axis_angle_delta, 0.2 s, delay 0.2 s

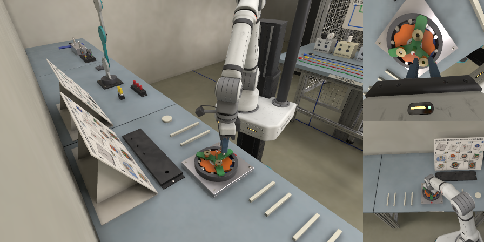R 493 145 91, 0 0 -100, -79 -61 0, 24. Camera 1033 436 619, -61 -55 -56, -65 76 -4

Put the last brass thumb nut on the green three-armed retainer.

position: -0.1 0.0 -0.7; gripper: 1.0
